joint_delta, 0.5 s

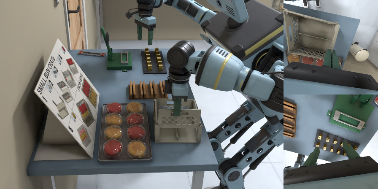R joints 155 56 -100 111 -68 99 34, 459 -279 148, 0 0 -100, 36 -93 0, 75. L joints 149 57 -99 99 -74 101 28, 508 334 132, 0 0 -100, 24 97 0, 3. Torso joints 306. Base. Camera 858 1221 756, -21 -83 -51, -97 24 1

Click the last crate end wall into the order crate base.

L445522487542459444512498 B500500500
